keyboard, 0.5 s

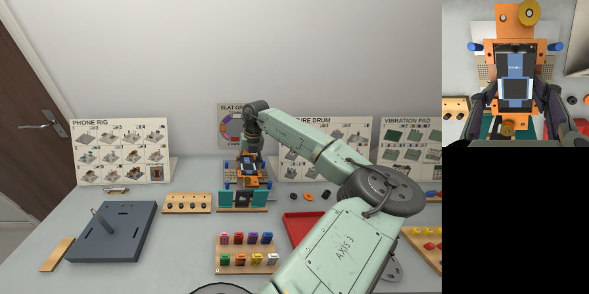R 120 454 496, 0 100 0, 100 0 -1, 66. Base. Head 0 36. Camera 558, 0 59 81, 100 0 0

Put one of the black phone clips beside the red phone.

> z15
